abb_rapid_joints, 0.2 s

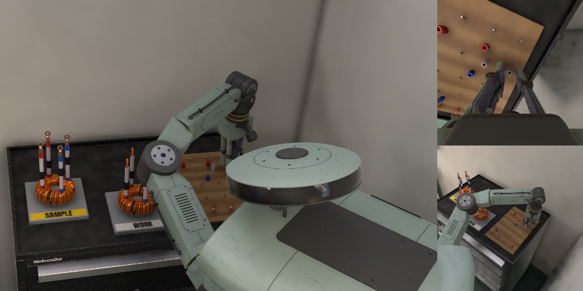R joints 17 113 86 76 -112 -99 -75, 534 -485 34, 0 0 -100, -35 -94 0, 22. Torso joints 619. Base. Camera -288 1022 1244, 41 -72 -56, -83 -56 10
MoveAbsJ [16.7,113.0,86.3,75.9,-111.8,-98.7,-74.8], vmax, fine, tool0;
g_MoveTo 21.5;
Set_torso [618.7];
Set_base [0.0,0.0,0.0];

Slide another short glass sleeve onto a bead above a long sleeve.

MoveAbsJ [16.5,112.5,86.5,76.5,-111.3,-98.2,-75.0], vmax, fine, tool0;
Set_base [0.1,0.2,0.0];
